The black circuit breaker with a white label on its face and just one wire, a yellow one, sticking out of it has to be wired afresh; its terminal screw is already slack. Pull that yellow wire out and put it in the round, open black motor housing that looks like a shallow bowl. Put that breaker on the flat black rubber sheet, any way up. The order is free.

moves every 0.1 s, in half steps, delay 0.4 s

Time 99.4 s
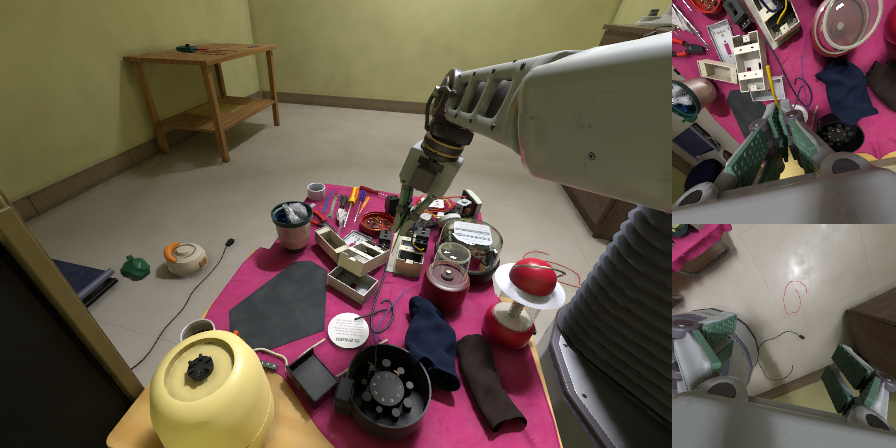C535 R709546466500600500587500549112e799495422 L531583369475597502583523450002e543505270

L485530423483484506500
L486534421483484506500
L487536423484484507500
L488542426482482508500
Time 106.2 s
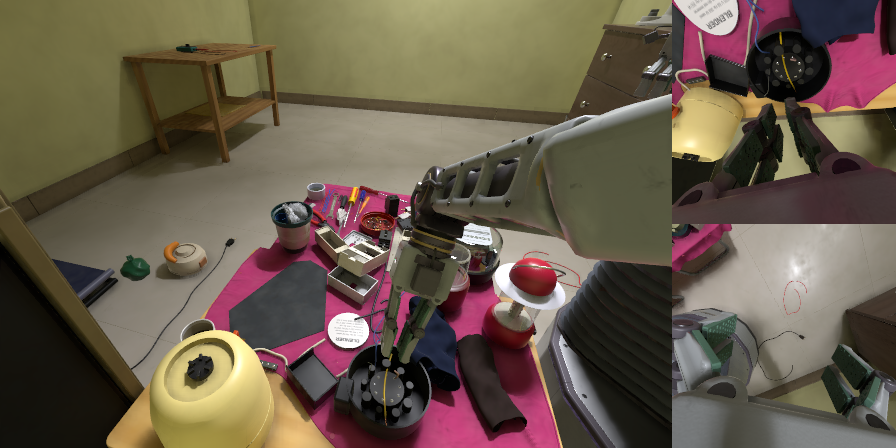C535 R708546466500600500587500549112e799495422 L522603321471584454595521478015e545499263

L518450578523496496538
L517456582523496496500
L517464582524496496500
L516474585524496496500
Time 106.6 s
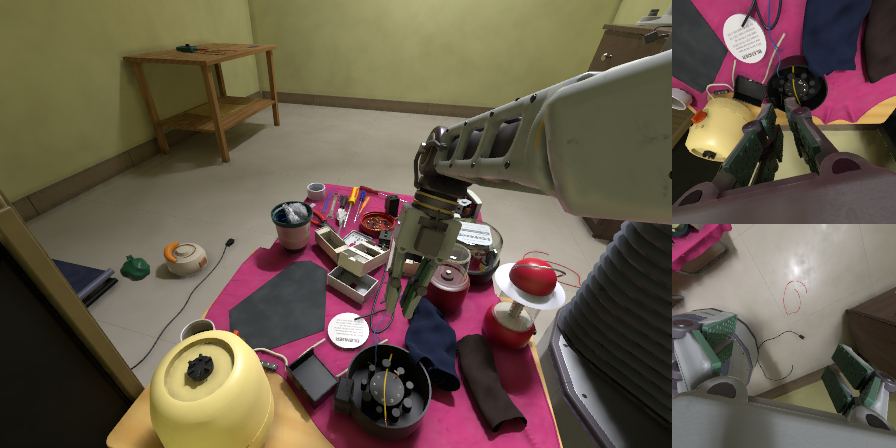C535 R709546466500600500587500549112e799495422 L524593335474590466596522484015e544498264

L516482583523494496500
L516488585523494496500
L519494586525496497500
L522498593525496497500
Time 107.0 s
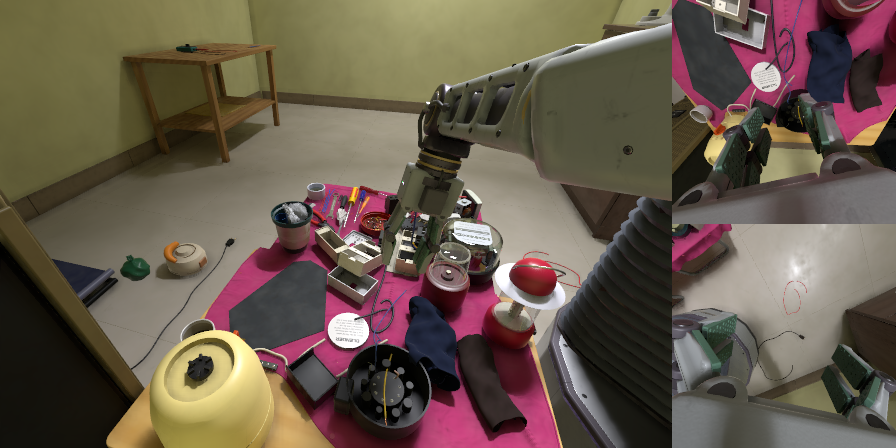C535 R708546466500600500587500549112e799495422 L528585352477595480597521490052e543501267

L522500598525496497500
L522502598525496497500e500538553
L520504598525494497500e502538554
L520502598524496496500
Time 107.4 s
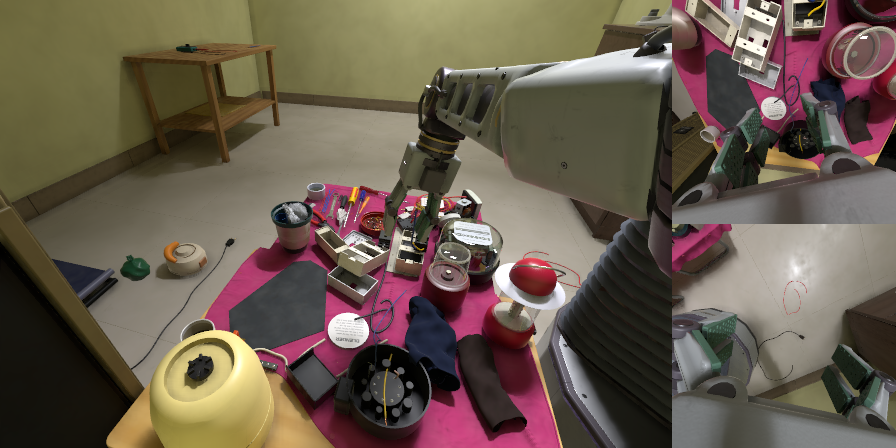C535 R708546466500600500587500549112e799495422 L532584371480598496598520498053e543508273

L523502599524496496500
L523502599525496497500
L521504596523494498500
L518504593523494498500
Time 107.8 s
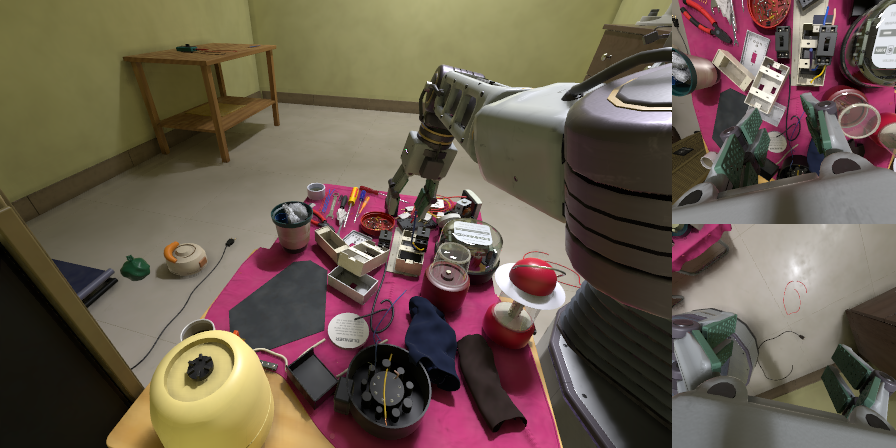C535 R709546466500600500587500549112e799495422 L536584389482598510598517504053e543516284

L516504589525496497500
L512506585525496497500
L510508581525494497500
L510510575523496498500
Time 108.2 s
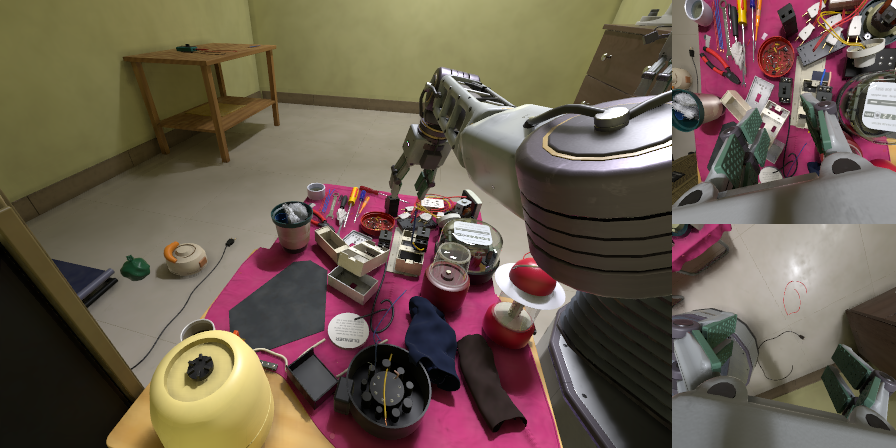C535 R709546466500600500587500549112e799495422 L540586410485596525599513510053e545525295

L508512567523496498500
L503520560519496498500
L503528556515496500500
L504540553513498501500
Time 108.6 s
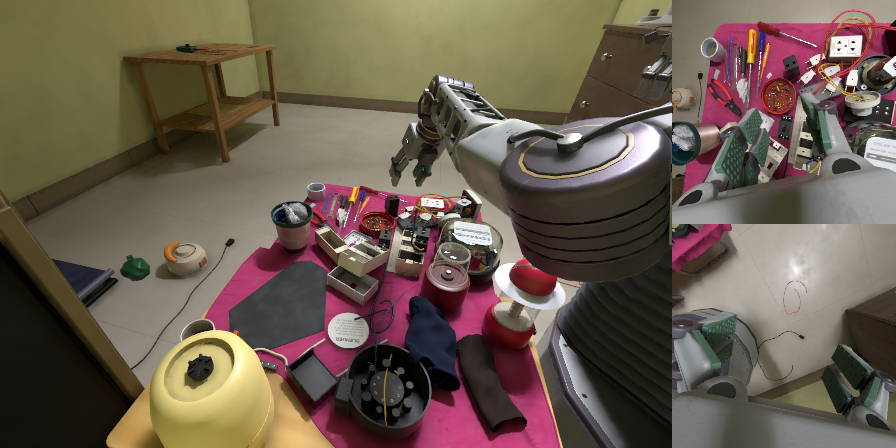C535 R709546466500600500587500549112e799495422 L543587429486590540598509515053e549532305

L504550549513498499500
L503560545514498498500
L501564541513498501500e528522533
L501560532511498500500
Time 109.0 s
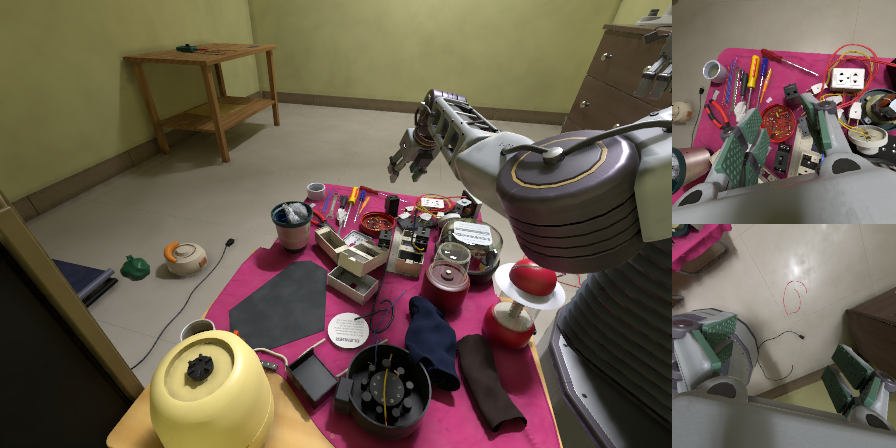C535 R709546466500600500587500549112e799495422 L544592443486585551598505519053e554537313

L500548524511498500500
L498536514509498500500
L497526508
L499512503
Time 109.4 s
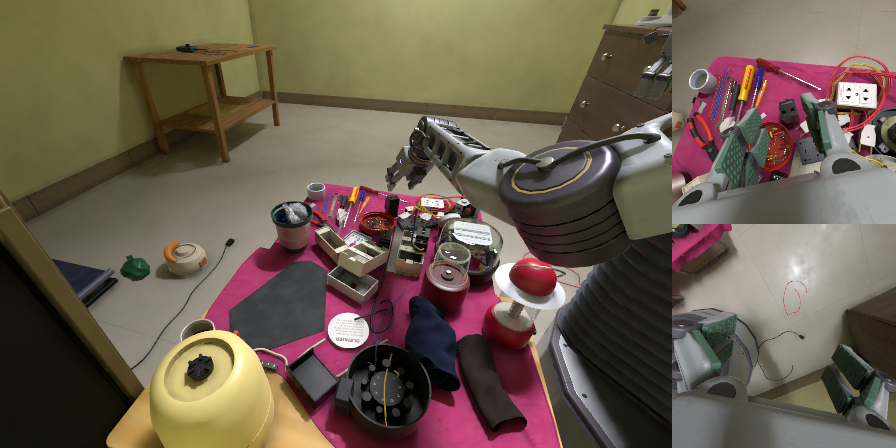C535 R709546466500600500587500549112e799495422 L545606454486579559598501521053e560542320

L499504498
hold
hold
L501496497502500499500
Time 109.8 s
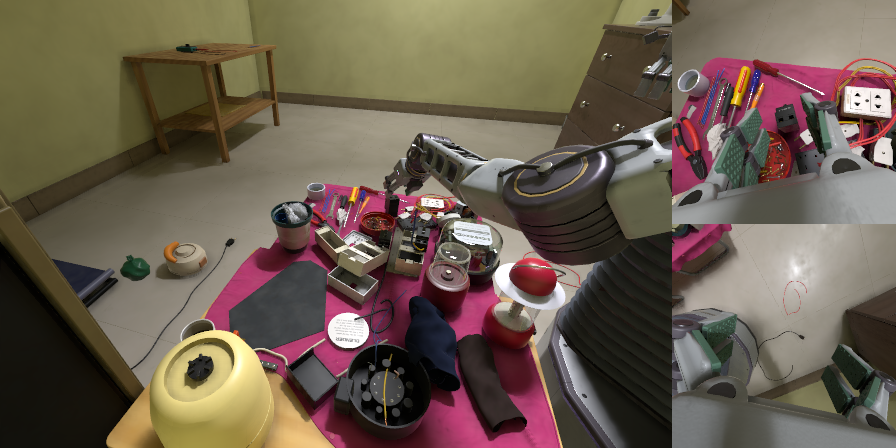C535 R709546466500600500587500549112e799495422 L545613458486577563598500522053e564545324

hold
L500500500
L498502501
L499506503
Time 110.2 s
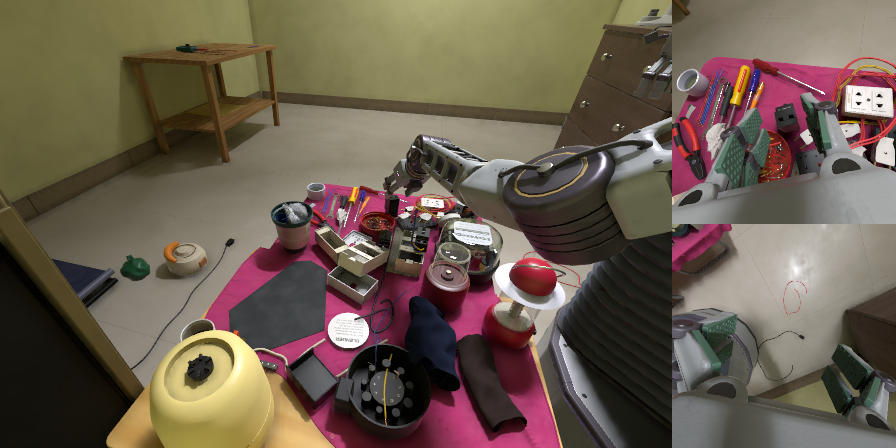C535 R709546466500600500587500549112e799495422 L545613458486577563598500522053e564545324

L499510503
L501516506
L498522505
L496522506
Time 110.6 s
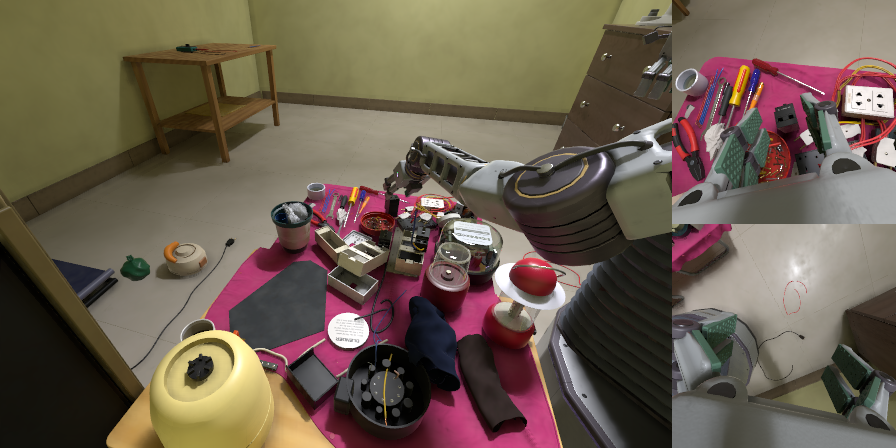C535 R709546466500600500587500549112e799495422 L545614458486576563598500522053e564545324

L496522506
L497522508
L499522507
L501518506
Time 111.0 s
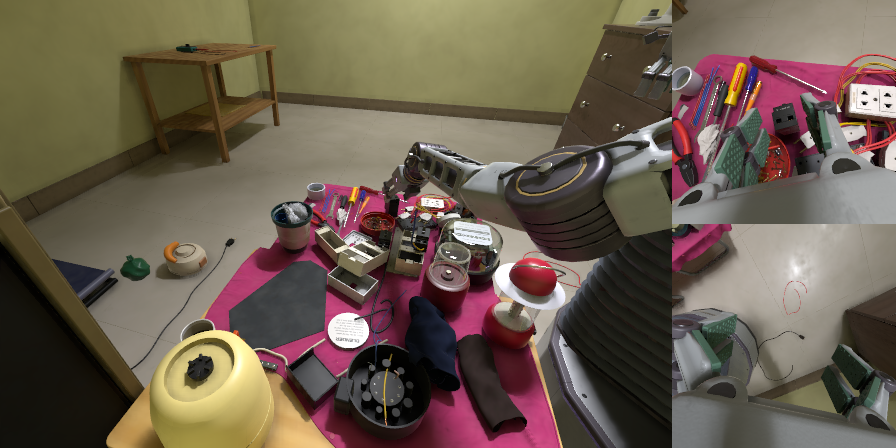C535 R709546466500600500587500549112e799495422 L545618459486576563598500522053e566546327

L498516505
L500512504
L499508503
L500504500
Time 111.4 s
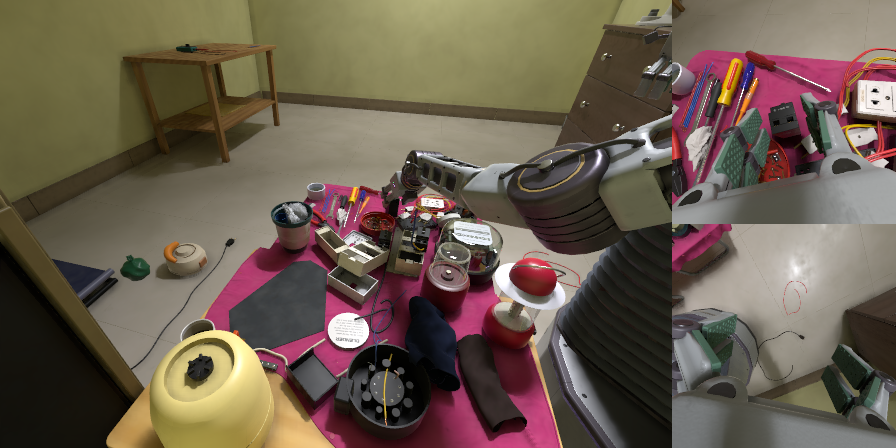C535 R709546466500600500587500549112e799495422 L544624461486576563598500522053e569547331

hold
hold
L499496498500500500460
L499496498500500500460
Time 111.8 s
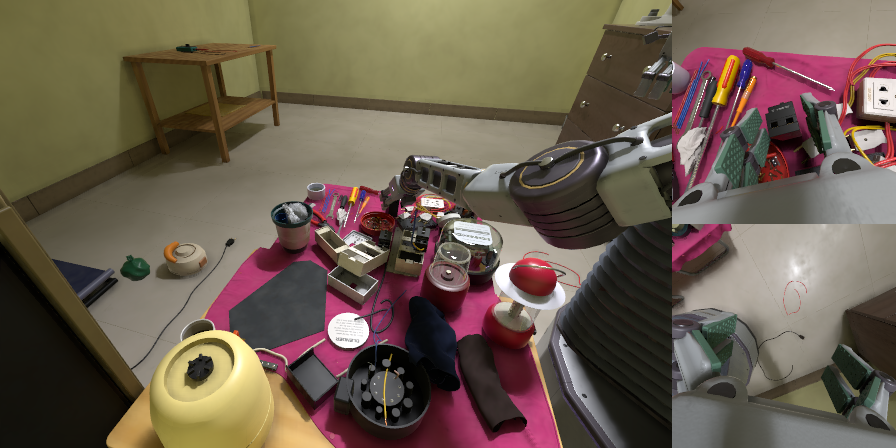C535 R709546466500600500587500549112e799495422 L544626462486576563598500522053e571547333

L500496500500500500460
L502496499500500500460
L501496497500500500490
L499496498500500500490
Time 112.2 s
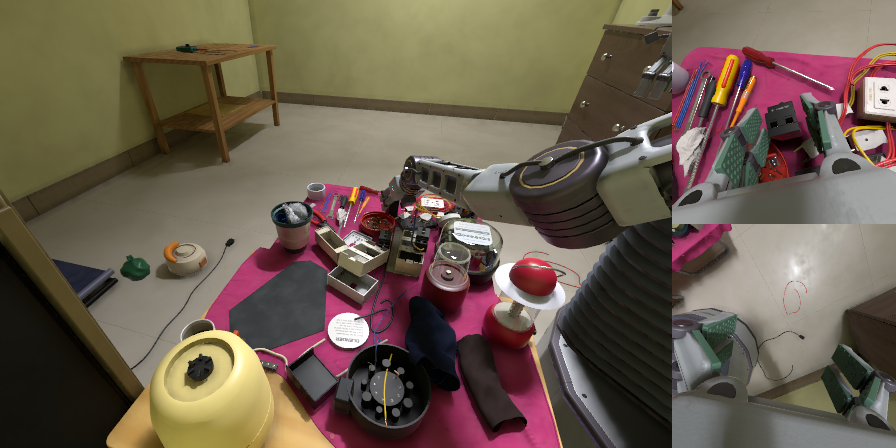C535 R709546466500600500587500549112e799495422 L544627462486576563598500522048e571547334

L499496498500500500490
hold
hold
hold
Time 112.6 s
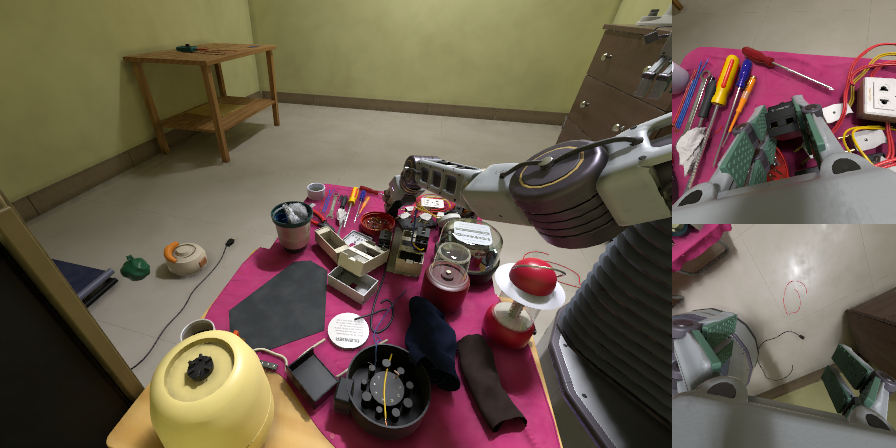C535 R709546466500600500587500549112e799495422 L544627462486577563598500522032e571547334

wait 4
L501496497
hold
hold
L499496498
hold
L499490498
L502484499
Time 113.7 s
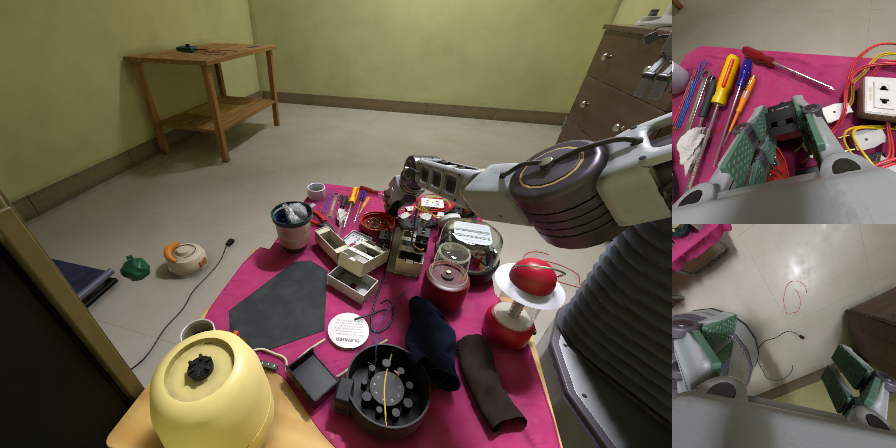C535 R709546466500600500587500549112e799495422 L544627462486577563598500522032e571547333

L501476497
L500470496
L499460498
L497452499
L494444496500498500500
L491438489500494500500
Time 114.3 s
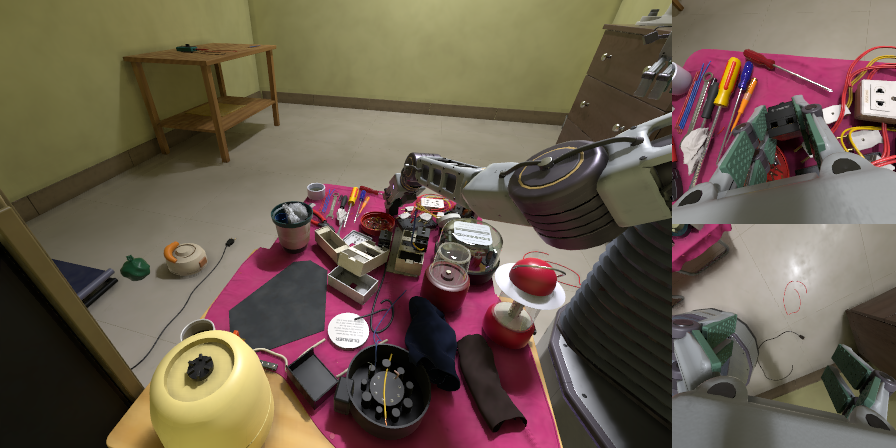C535 R709546466500600500587500549112e799495422 L544625462486577563598500522032e570547332

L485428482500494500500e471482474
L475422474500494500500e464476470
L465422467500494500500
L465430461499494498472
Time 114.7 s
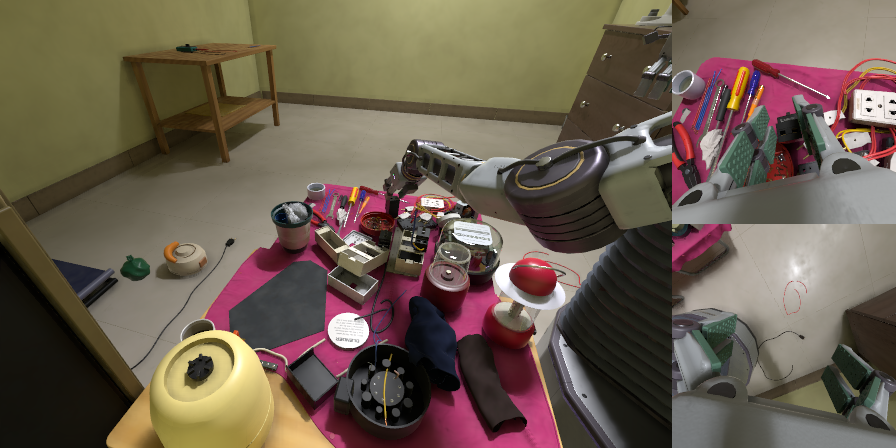C535 R709546466500600500587500549112e799495422 L543617462486577563598500522033e567545329

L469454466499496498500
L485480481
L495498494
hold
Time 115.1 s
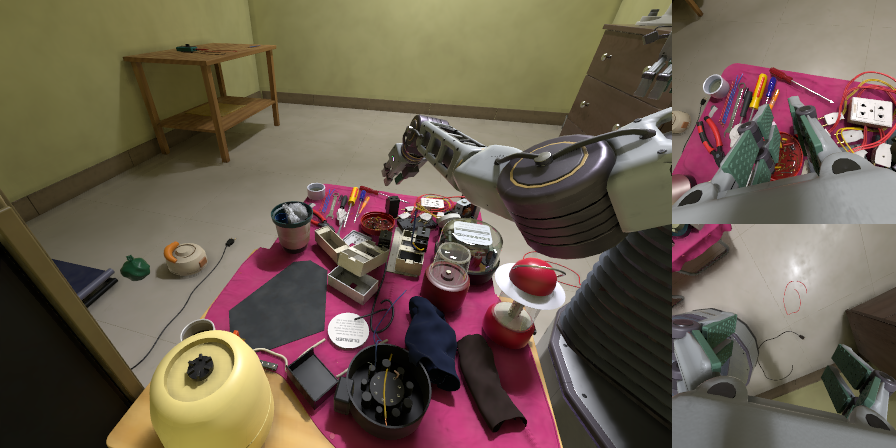C535 R709546466500600500587500549112e799495422 L539600457482576562596501527022e560541322

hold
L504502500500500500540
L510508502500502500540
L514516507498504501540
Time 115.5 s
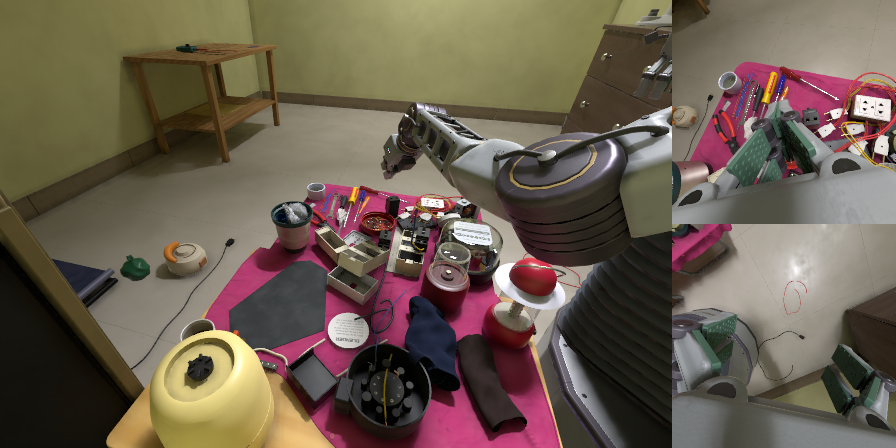C535 R709546466500600500587500549112e799495422 L535595452482577561596500529000e557539317

L517520508497504499540
L522526510497506499500
L523530512497506499500
L524532513498508501500
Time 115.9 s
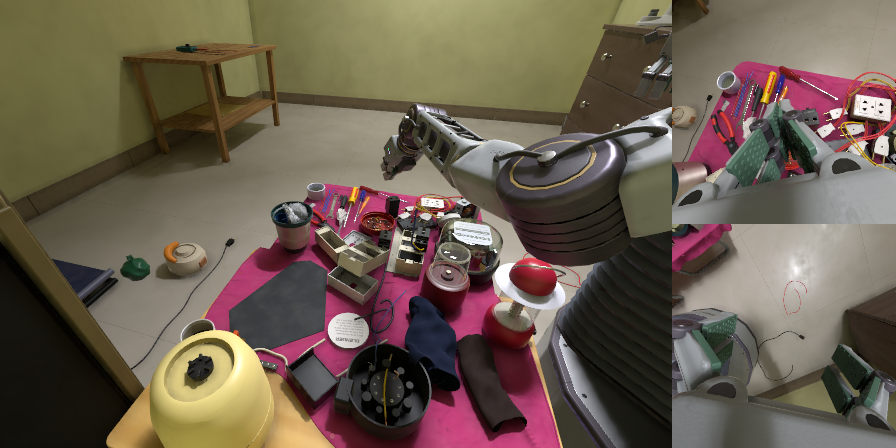C535 R709546466500600500587500549112e799495422 L536596453482577561596500528008e557539318

L521530512498508501500
L519530509497508499500
L512528508497506499500
L510526507
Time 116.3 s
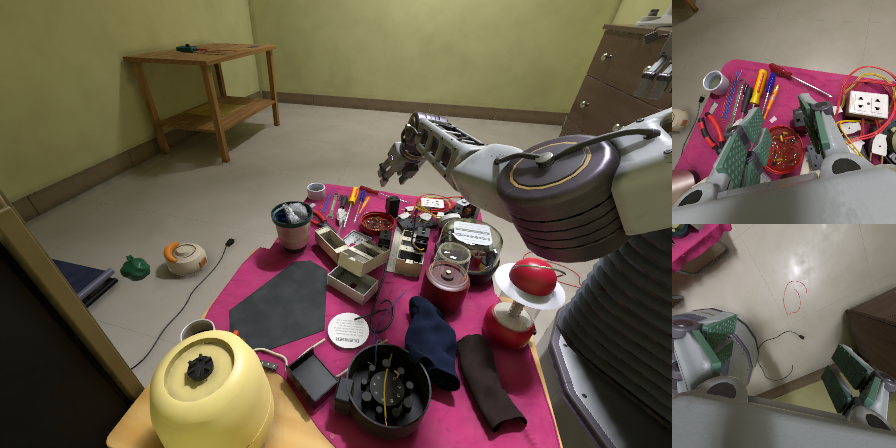C535 R709546466500600500587500549112e799495422 L540602455485578560597500524048e560541321

L506526504500504500500
L503528503
L502528504
L502526504
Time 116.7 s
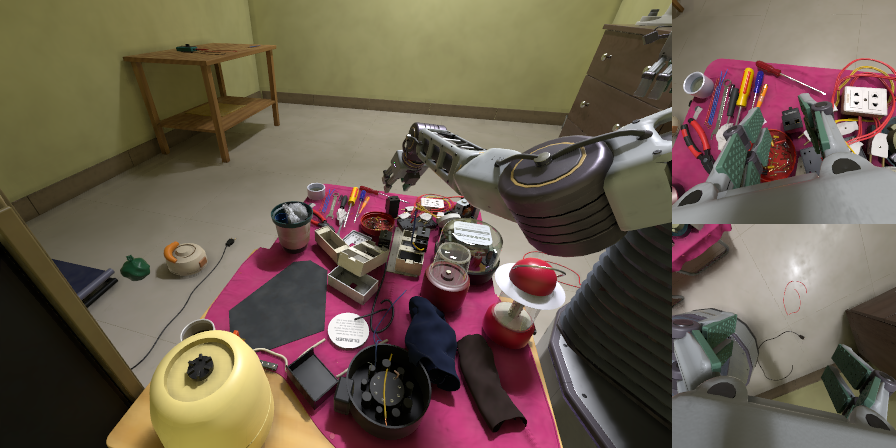C535 R709546466500600500587500549112e799495422 L543609458488579560598500519048e562543325

L500524504
L500524504
L500524504
L500522504
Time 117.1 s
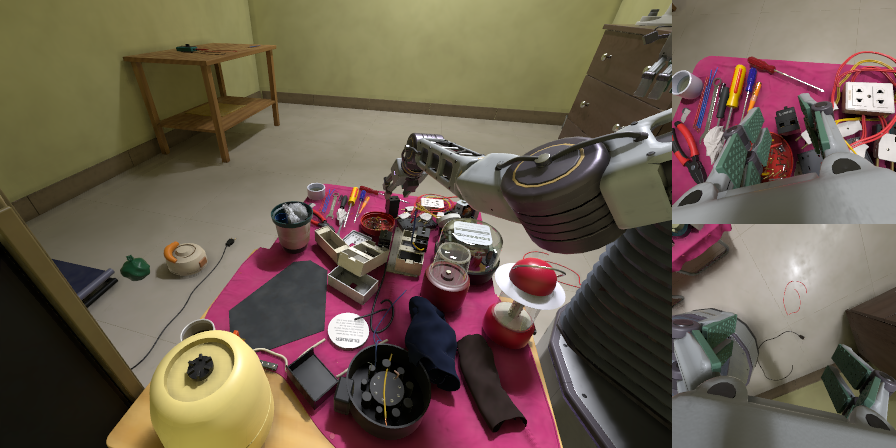C535 R709546466500600500587500549112e799495422 L544614459489580560598500517048e565544328

L498520505
L497516503
L499514503
L496508502
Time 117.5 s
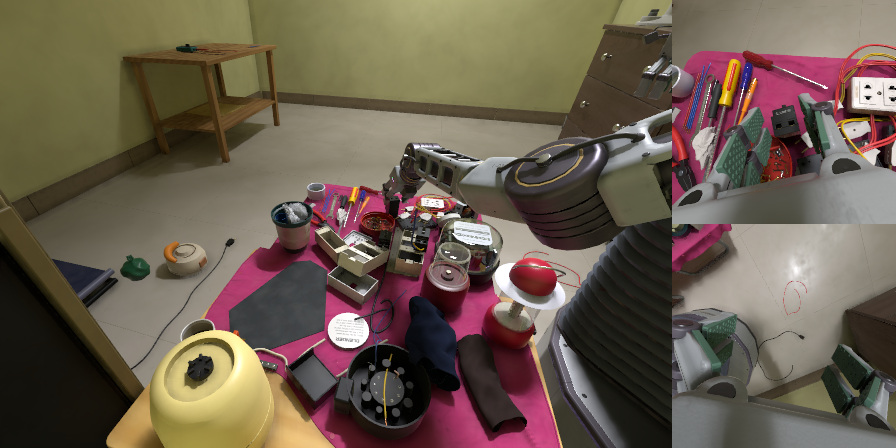C535 R709546466500600500587500549112e799495422 L544621460489580560598500517048e568545331

L499504503500500500500
hold
hold
L499496498
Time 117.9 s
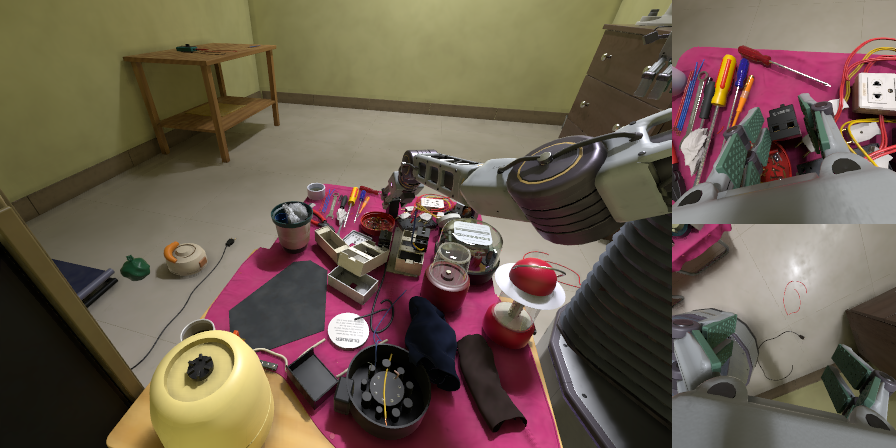C535 R709546466500600500587500549112e799495422 L544625461489580560598500517048e570546334

L499498498500500500460
L499498498500500500460
L501496497500500500460
hold
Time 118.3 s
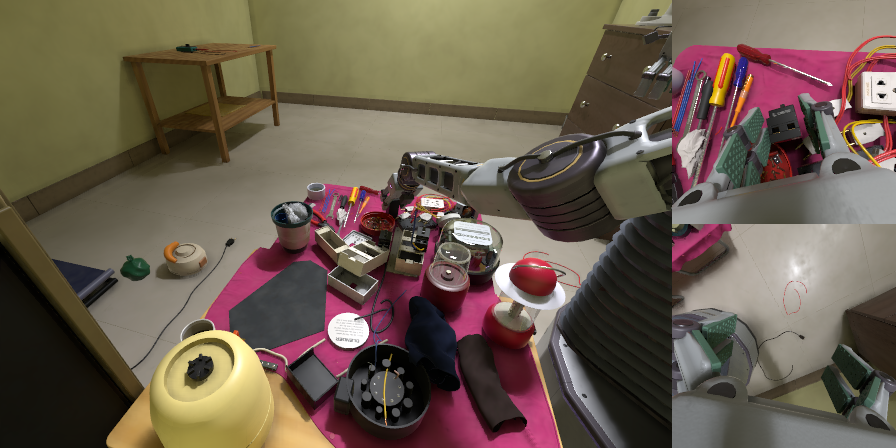C535 R709546466500600500587500549112e799495422 L544626462489580560598500517048e571546335

hold
hold
L500496500500500500465
hold
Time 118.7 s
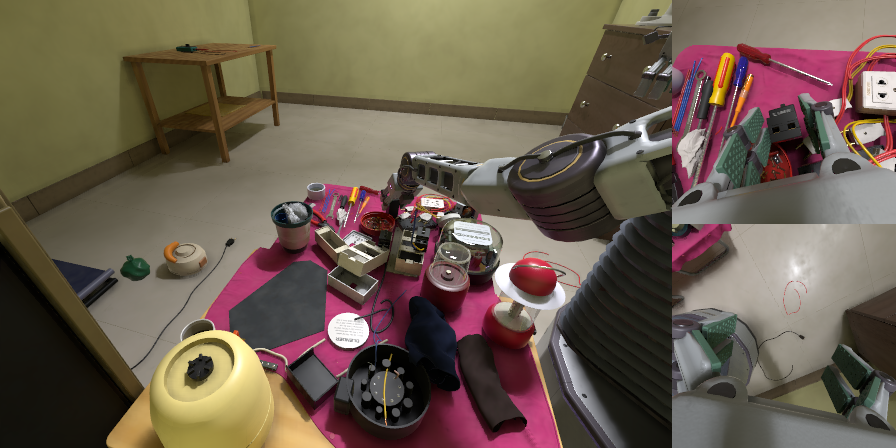C535 R709546466500600500587500549112e799495422 L544627462489580559598500517048e571545335

hold
hold
hold
hold
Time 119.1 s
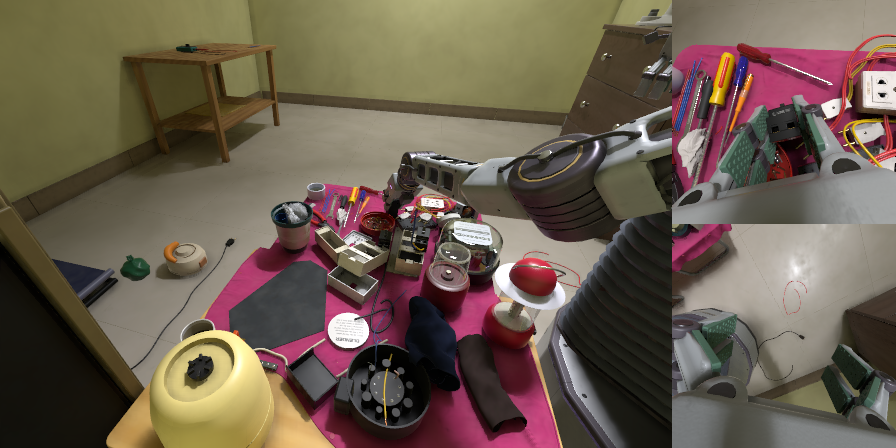C535 R709546466500600500587500549112e799495422 L543627462489580559598500517032e571545335

hold
L499494498
L499492498
L501490497
L501490497
L501490497
L500490500
L502488499
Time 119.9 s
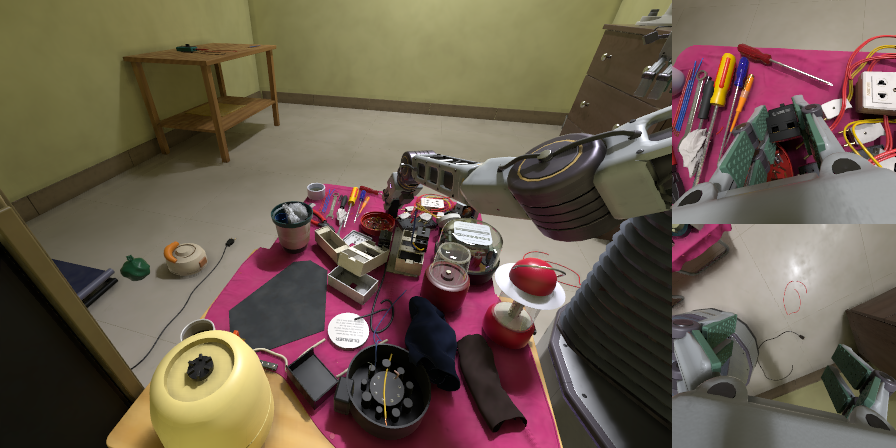C535 R709546466500600500587500549112e799495422 L543626462489580559598500517032e571545335

hold
hold
hold
L499494498
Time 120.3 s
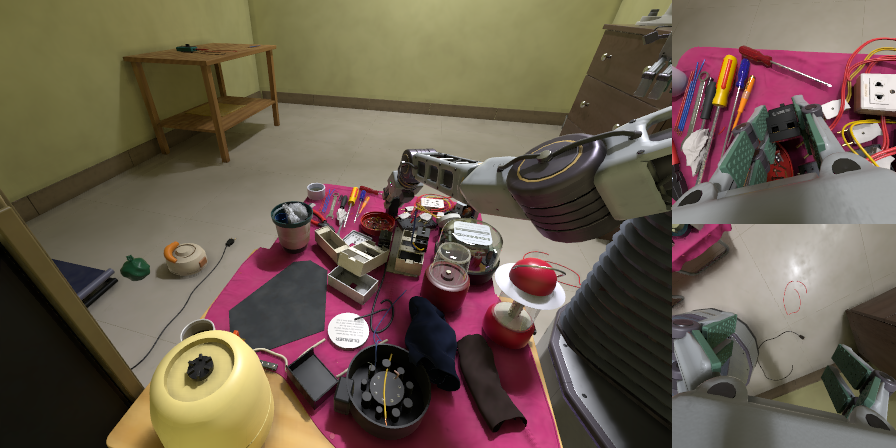C535 R709546466500600500587500549112e799495422 L543625462489580559598500517032e570545335

L500490500
L500486500
L499482498
L498478496
L499474498
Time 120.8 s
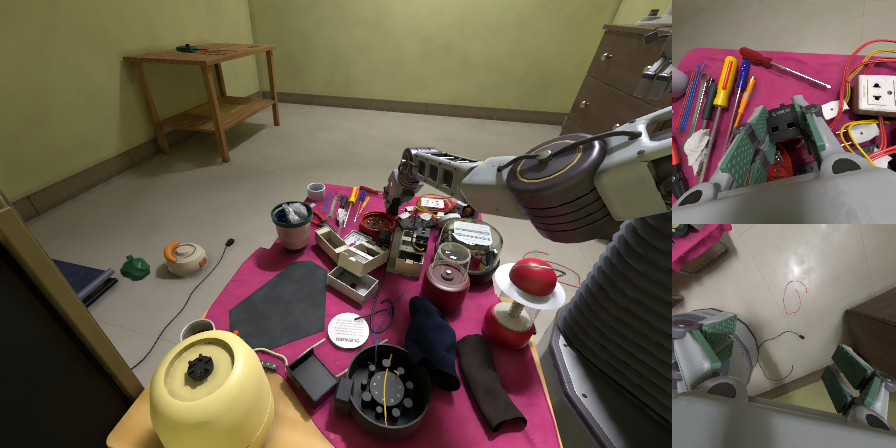C535 R709546466500600500587500549112e799495422 L544624462489580559598500517032e570545334

L502470499
L502466499
L500462496500498500500e483488492
L497458493500496500500
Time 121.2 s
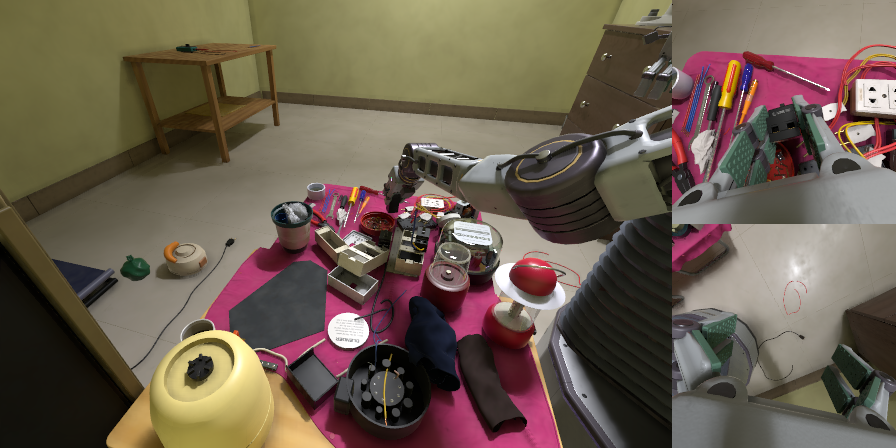C535 R709546466500600500587500549112e799495422 L543621462489580559598500517032e569545333

L488450488502496499500
L480444480500496500500
L476440476500494500500
L474440472499494498500
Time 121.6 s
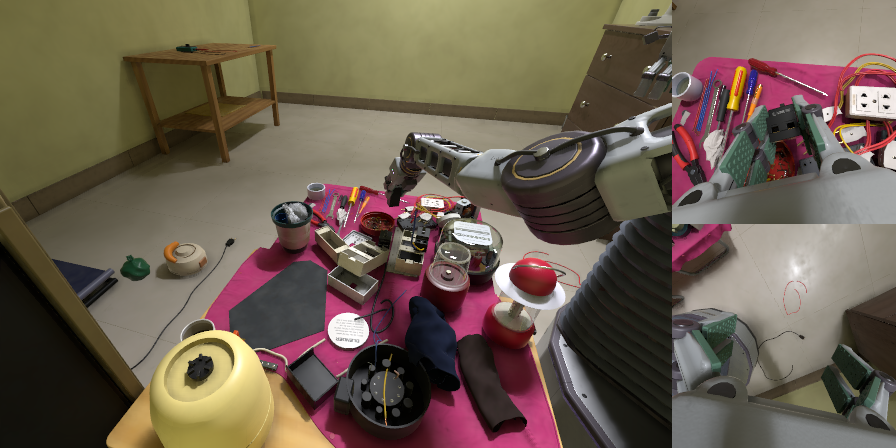C535 R709546466500600500587500549112e799495422 L543614462488580559598501519032e566543331

L474450466499494498500
L471456465500494500500
L471468465500494500500
L470480463500492500500
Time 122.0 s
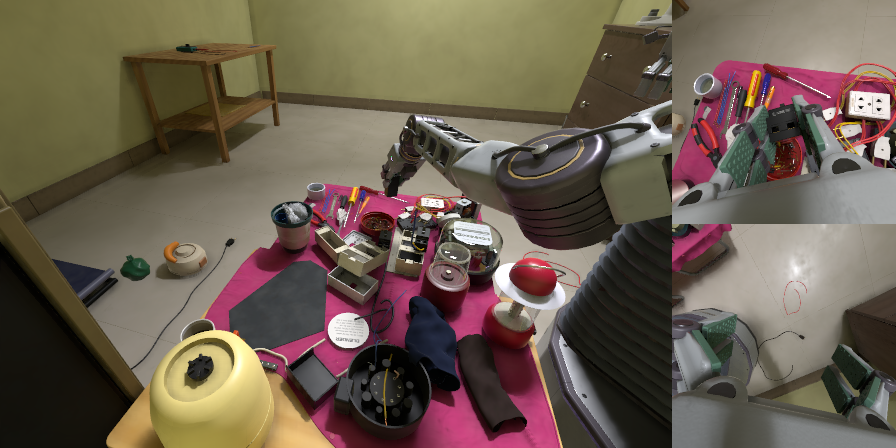C535 R709546466500600500587500549112e799495422 L540604458486580559598501522032e561541326

L468490459502490499500
L467494456500488500500
L465496452500486500500
L463496447500486500500
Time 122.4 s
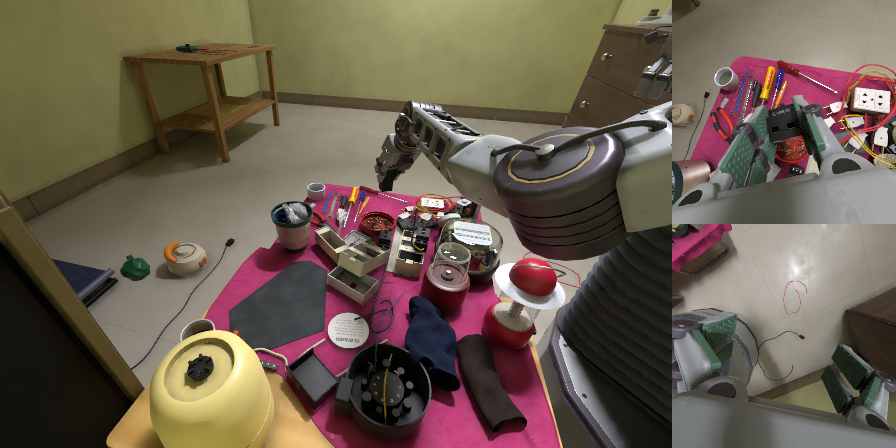C535 R709546466500600500587500549112e799495422 L534595451484580558597500526032e556538318

L458496442500486500500
L458494442500486500500e485484458
L455494439500486500500
L453494436500486500500
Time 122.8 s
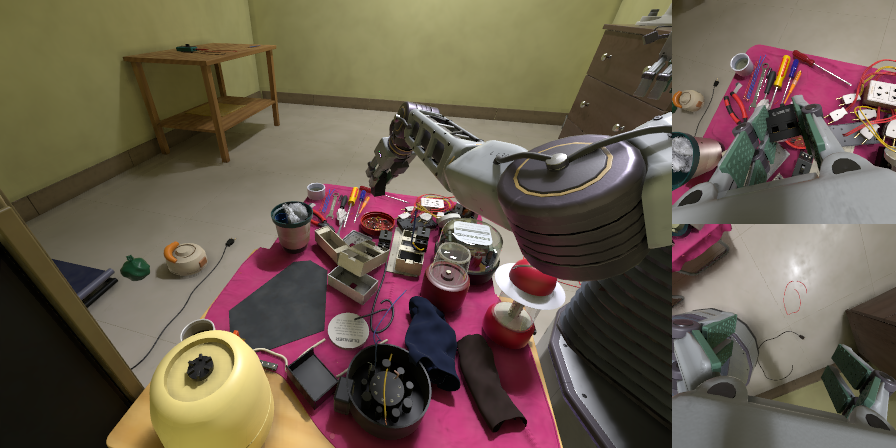C535 R709546466500600500587500549112e799496422 L526594441478580556593500536032e554537311

L455494435500486500500
L455496435500486500500
L456496437500486500500
L455496435500486500500
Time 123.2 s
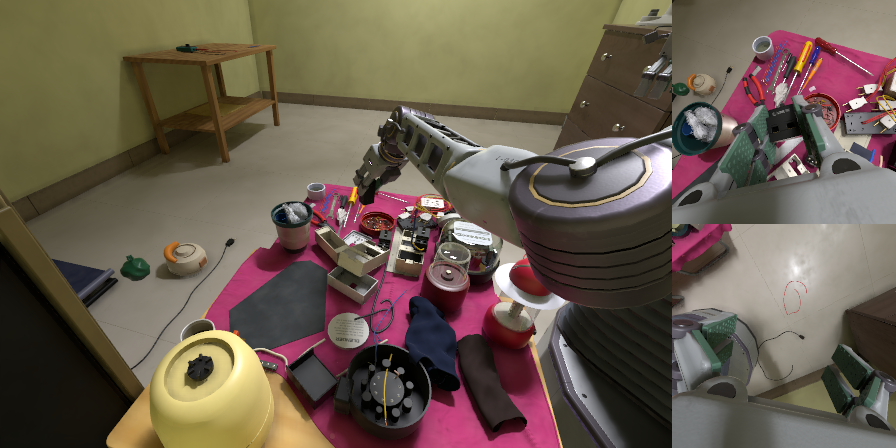C535 R709546466500600500587500549112e799495422 L518594430474580554590500544032e550534301

L458496436500486500500
L456494437500486500500
L458496440500486500500
L458496442500486500500
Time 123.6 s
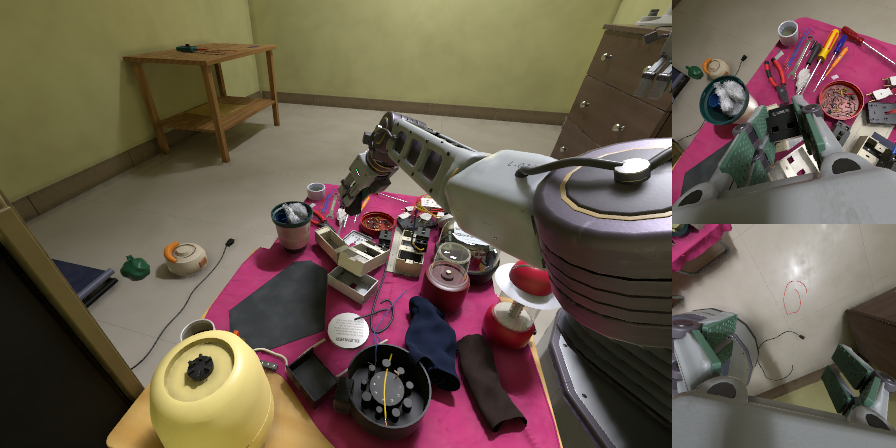C535 R709546466500600500587500549112e799495422 L509593417468580551585500553032e548530290

L460500446500488500500
L459504448500490500500
L458508446498492501500
L457510445498492501500e495478480
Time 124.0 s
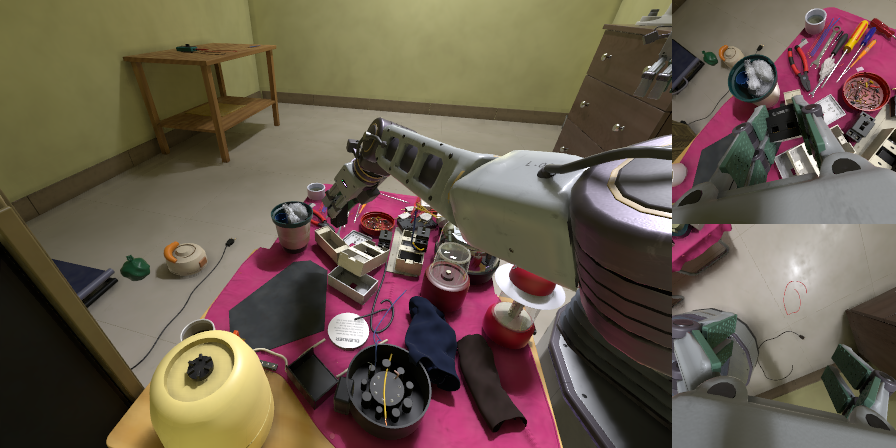C535 R709546466500600500587500549112e799495422 L498593402463580547578500562032e547525281

L460516446500490500500e497480484
L456518447501490502500
L457520449500492500500
L461524452500492500500
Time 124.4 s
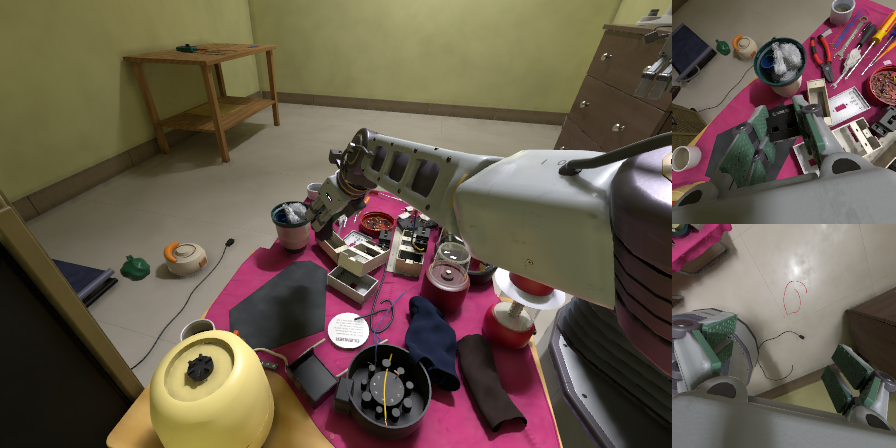C535 R708546466500600500587500549112e799495422 L490595391459580544574500567032e546521275

L464524455500492500500
L467526456500490500500
L468526459500490500500
L472526467501492502500
